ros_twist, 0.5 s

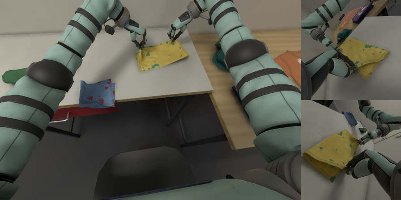R 679 -208 891, 13 4 -99, -17 98 2, 0, tips 13 38 102, 19 46 105, 4 45 104. L 632 -33 896, 0 -2 -100, -4 100 -2, 0, tips 14 -41 102, 18 -48 106, 2 -39 102. Base. Head -8 50. Camera 193 -12 1244, 43 -9 -90, -13 -99 3

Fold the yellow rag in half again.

right_twist: {linear: {x: -0.009, y: -0.003, z: 0.021}, angular: {x: 0.00, y: 0.00, z: 0.00}}
right_gripper: {position: 0.000}
right_thumb: {thumb_x: 0.000, thumb_y: 0.000, thumb_z: 0.000}
right_index: {index_x: 0.000, index_y: 0.000, index_z: 0.000}
right_middle: {middle_x: 0.000, middle_y: 0.000, middle_z: 0.000}
left_twist: {linear: {x: 0.000, y: 0.000, z: 0.000}, angular: {x: 0.00, y: 0.00, z: 0.00}}
left_gripper: {position: 0.000}
left_thumb: {thumb_x: 0.000, thumb_y: 0.000, thumb_z: 0.000}
left_index: {index_x: 0.000, index_y: 0.000, index_z: 0.000}
left_middle: {middle_x: 0.000, middle_y: 0.000, middle_z: 0.000}
cmd_vel: {linear: {x: 0.000, y: 0.000}, angular: {z: 0.000}}
head: {pan: 0.00, tilt: 0.00}
